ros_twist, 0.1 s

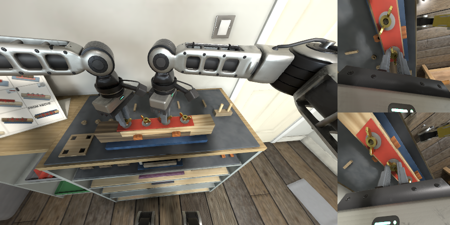R 397 11 122, 0 -1 -100, -95 32 -1, 18. L 384 155 121, 0 0 -100, -94 33 0, 18. Base. Head 0 45. Camera 121 0 424, 71 0 -71, 0 -100 0

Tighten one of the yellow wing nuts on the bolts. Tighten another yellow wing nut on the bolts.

right_twist: {linear: {x: -0.001, y: 0.002, z: 0.009}, angular: {x: -0.01, y: -0.02, z: -2.13}}
right_gripper: {position: 0.000}
left_twist: {linear: {x: 0.000, y: 0.003, z: 0.010}, angular: {x: -0.03, y: 0.02, z: -2.14}}
left_gripper: {position: 0.000}
cmd_vel: {linear: {x: 0.000, y: 0.000}, angular: {z: 0.00}}
head: {pan: 0.00, tilt: 0.00}
